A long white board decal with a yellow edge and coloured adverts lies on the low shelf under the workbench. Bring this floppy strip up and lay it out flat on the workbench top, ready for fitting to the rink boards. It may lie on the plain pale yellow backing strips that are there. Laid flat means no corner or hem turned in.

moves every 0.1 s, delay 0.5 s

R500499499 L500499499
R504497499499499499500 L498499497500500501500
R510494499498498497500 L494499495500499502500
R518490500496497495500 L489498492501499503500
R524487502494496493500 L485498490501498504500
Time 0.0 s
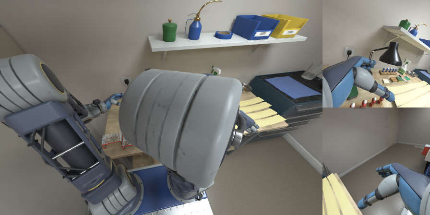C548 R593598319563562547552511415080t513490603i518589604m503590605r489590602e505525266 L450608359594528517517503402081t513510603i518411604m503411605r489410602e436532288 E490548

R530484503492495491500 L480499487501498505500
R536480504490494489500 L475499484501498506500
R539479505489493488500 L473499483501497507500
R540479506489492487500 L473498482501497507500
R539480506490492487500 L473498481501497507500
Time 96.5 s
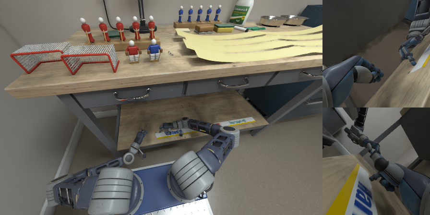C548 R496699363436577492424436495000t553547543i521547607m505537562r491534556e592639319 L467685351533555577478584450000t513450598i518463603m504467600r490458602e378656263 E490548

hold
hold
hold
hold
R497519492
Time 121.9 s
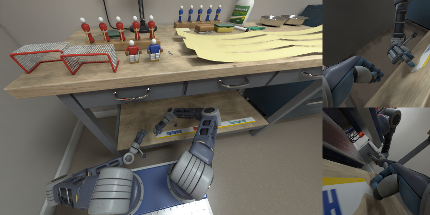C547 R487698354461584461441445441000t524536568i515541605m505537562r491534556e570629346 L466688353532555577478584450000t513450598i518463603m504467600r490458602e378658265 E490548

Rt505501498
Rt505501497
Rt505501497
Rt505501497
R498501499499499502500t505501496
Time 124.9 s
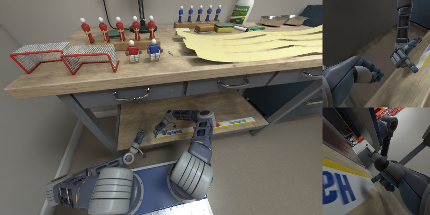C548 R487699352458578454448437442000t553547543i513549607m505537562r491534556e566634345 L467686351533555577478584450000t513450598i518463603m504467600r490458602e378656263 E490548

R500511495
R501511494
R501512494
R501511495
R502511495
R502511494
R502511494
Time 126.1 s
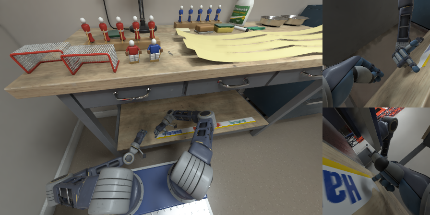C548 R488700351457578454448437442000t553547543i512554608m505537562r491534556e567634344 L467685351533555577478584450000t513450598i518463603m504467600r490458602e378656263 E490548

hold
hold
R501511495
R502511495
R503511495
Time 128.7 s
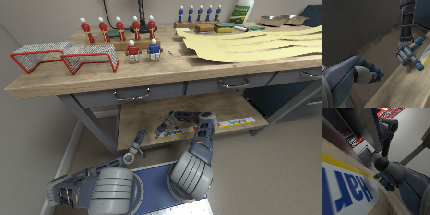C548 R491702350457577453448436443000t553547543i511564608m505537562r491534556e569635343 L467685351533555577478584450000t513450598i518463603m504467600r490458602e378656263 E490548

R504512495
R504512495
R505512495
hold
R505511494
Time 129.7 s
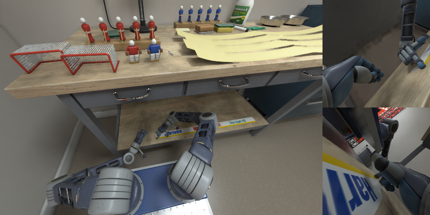C548 R492702350456577453448436444000t553547543i510567608m505537563r491534556e570635342 L467685351533555577478584450000t513450598i518463603m504467600r490458602e378656263 E490548

R506511494
R506510494
R506510493
R507510493
hold
R508510493
R508510492
hold
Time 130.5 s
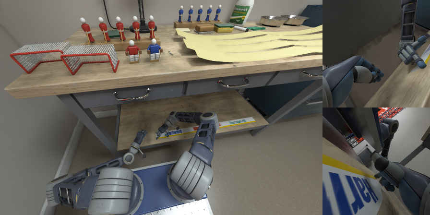C548 R492702350456577454447436444000t553547543i510568608m505537563r491534556e570635342 L467685351533555577478584450000t513450598i518463603m504467600r490458602e378656263 E490548

hold
hold
R508510493
R509509492
hold
R509509492
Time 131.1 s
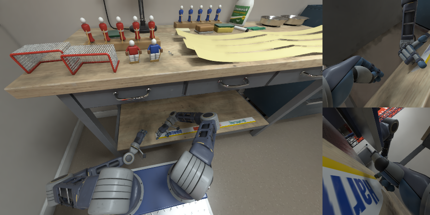C548 R493702349456577454447436444000t553547543i510568608m505537563r491534556e571635342 L467685351533555577478584450000t513450598i518463603m504467600r490458602e378656263 E490548

hold
R504508497
R504508497
R500499500500500500500
hold
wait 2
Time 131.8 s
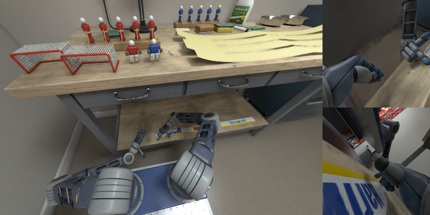C548 R495702348457577453448436443000t553547542i510568608m505537563r491534556e572635341 L467685351533555577478584450000t513450598i518463603m504467600r490458602e378656263 E490548

R501505500
R501503500
R501498500
R501491501
R500484504
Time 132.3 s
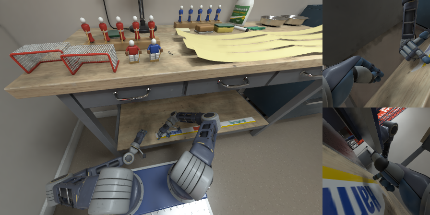C547 R494703350456576452449435444000t553547542i512560608m505537562r491534556e571637343 L466688353532555577478584450000t513450598i518463603m504467600r490458602e378658265 E490548

R500480507
R501479509
R502482510
R501490506
hold
R500499500
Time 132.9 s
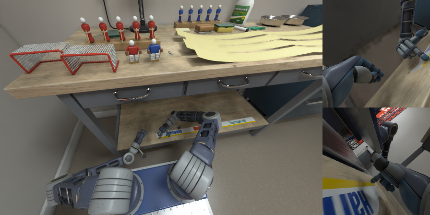C547 R494698351457577453448436443000t553547542i514542605m505537562r491534556e573632344 L466688353533555577478584450000t513450598i518463603m504467600r490458602e378658265 E490548

hold
R502499502500501500500
R506499510501505499500
R512497521502509498500
R518495533502513498500
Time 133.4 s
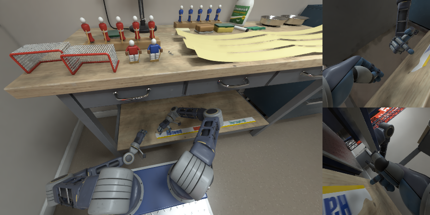C547 R494692354457577453448436443000t553547542i515541605m505537562r491534556e573629345 L466688353532555577478584450000t513450598i518463603m504467600r490458602e378658265 E490548

R521495538502515498500
R519496533502514498500
R513497522502510498500
R506498511
hold
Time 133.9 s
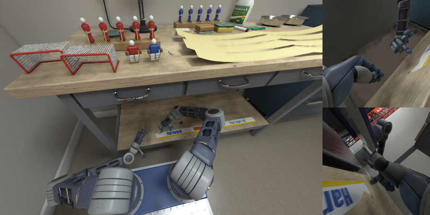C547 R499691363454579460440439449000t553547542i515541605m505537562r491534556e575628343 L466688353532555577478584450000t513450598i518463603m504467600r490458602e378658265 E490548

hold
Lt503486490
Lt503487492i498510495m500501499
Lt501504502i500494502m500504493r500503497
Lt498527509i498470505m501505480r502513482
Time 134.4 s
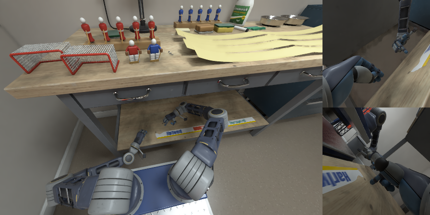C547 R505690374450581469431441457000t553547542i515541605m505537562r491534556e577626342 L466688353533555577478584450000t513450598i518463603m504467600r490458602e378658265 E490548

Lt499551508i496455502m501500467r503513464
Lt497556504i497458500m501497470r501505462
Lt498549501i496475497r500496472
Lt500524496i497487496m500497495
Lt503510498m500498498r500498496
Lm500498498r500499499
hold
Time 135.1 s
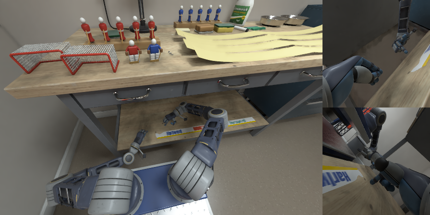C547 R505690374450581469432441457000t553547542i515541605m505537562r491534556e578626342 L466688353532555577478584450011t514474607i516431608m505470576r492472575e378658265 E490548

L501499499t500496501i500504501
L507500498497501501500t500491500i500513496e497494513
L514501497494503503500t500487495i500517489e495486529
L523502495491505505500t499487489i500514487e496478548
L531502493488506506500t500489487i500506492e502473563
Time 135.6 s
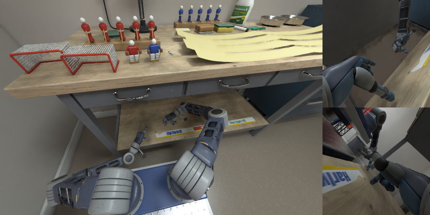C547 R505690373450581469432441457000t553547542i515541605m505537562r491534556e578626342 L466688353532555577478584450060t513510603i513411604m505464563r492466556e378658265 E490548

L535503492486506507500t500494492i500503497e509473568
L534503492486506508500t500496495
L528502493488506507500t500497500i501504498m500500499r500500499
L521501494491505505500t500501500i500500499m500500499r500500499
L512500497495502502500t500499499m499500500r499500500
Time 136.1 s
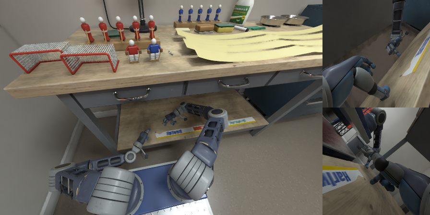C547 R505690374450581469432441457000t553547542i515541605m505537562r491534556e578626342 L476689351533566567470575441033t513493595i513431592m505464563r492466556e377649284 E490548

Lm500500501r500500501
L500499500500500500500t500499499
hold
hold
hold
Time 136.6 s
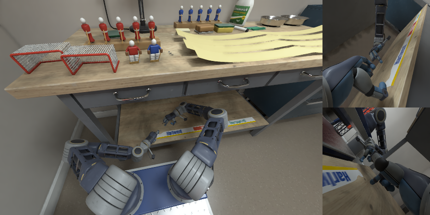C548 R505688371450581469431441457000t553547542i515541605m505537562r491534556e578624339 L489689345531581550457559432029t513490592i513433591m505464562r492466555e384641303 E490548

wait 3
Le498505494
Le496516482
L500499500e496523474
Le497525470
Le499523473
hold
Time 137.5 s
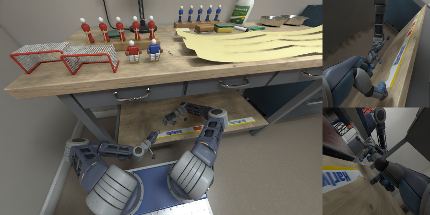C548 R505688371450581469431441457000t553547542i515541605m505537562r491534556e578624339 L489689345531581550457559432028t513489590i513432591m505464563r492466556e384641302 E490548

hold
hold
Lt500502500i500499500
Lt500508507i500493507
hold
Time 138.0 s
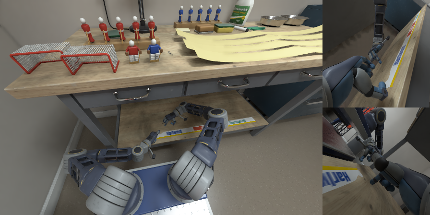C548 R505688371450581469431441457000t553547542i515541605m505537562r491534556e578624339 L489689345531581550457559431028t513489590i513432591m505464563r492466556e383652290 E490548

hold
hold
hold
hold
hold
L501501501t500502503i500495505
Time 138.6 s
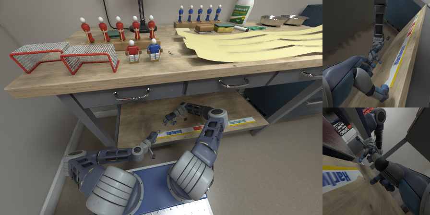C547 R505690373450581469432441457000t553547542i515541605m505537562r491534556e578626342 L489691347531581550457559431040t513497598i513425598m505464563r492466556e382654292 E490548

L502502503t500504505e502498507
L503502505e503495512
L503503505e504494514
L503503504e503495512
L503502503e503496511
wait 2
L500499500
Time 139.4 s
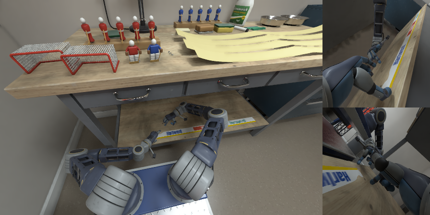C548 R505688371450581469431441457000t553547542i515541605m505537562r491534556e578624339 L490690347531581550457559431046t513501602i513420603m505464563r492466556e384650294 E490548

hold
hold
L500500500
L500501500
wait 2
L499500499
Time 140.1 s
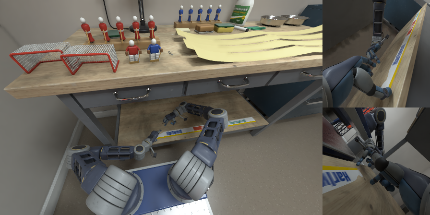C547 R505690373450581469432441457000t553547542i515541605m505537562r491534556e578626342 L490693350531581550457559431046t513501603i513420603m505464563r492466556e384651299 E490548

L499501499
L500501500
Lt499501500
hold
L500501500t499501500
Lt498501499
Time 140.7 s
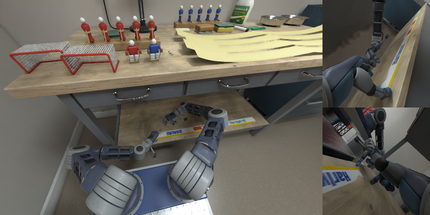C547 R505690373450581469432441457000t553547542i515541605m505537562r491534556e577626342 L490694350531581550457559431046t513501603i513420603m505464563r492466556e384652298 E490548

hold
Lt498502500
hold
Lt498502500
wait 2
L500503500t499503499
L500506500t498503500
L500508501
L500510501t499505500
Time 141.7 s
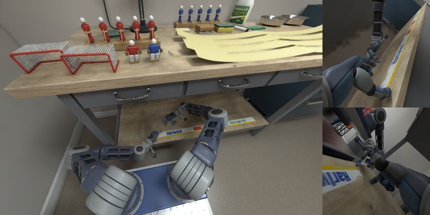C547 R505690373450581469432441457000t553547542i515541605m505537562r491534556e577626342 L490694350531581550457559431046t512500602i513420603m505464563r492466556e385652299 E490548

L500510502t499506500
L500510503
Lt501508500
L501510503
L501510503t501509500
Lt501509500
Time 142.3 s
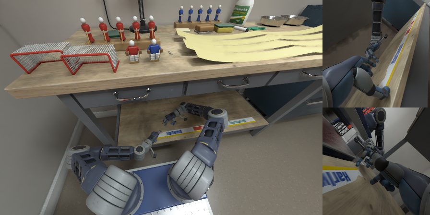C548 R505688371450581469431441457000t553547542i515541605m505537562r491534556e578624339 L491693347531582549457558431042t511496601i513420603m505464563r492466556e385649297 E490548

Lt502509500
L501510504t502510500
hold
Lt502510500
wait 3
L502509503t503510500
L502509504
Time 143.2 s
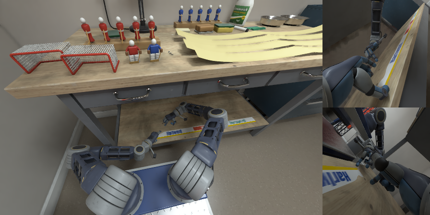C547 R505690374450581469432441457000t553547542i515541605m505537562r491534556e577627342 L490696349530582549456557431041t512495600i513420603m505464563r492466556e384651299 E490548

hold
L502509504t503509501
L502509505
L503509505t504508501
Lt503507501
L502510504
L502509504t503508501
L503509505
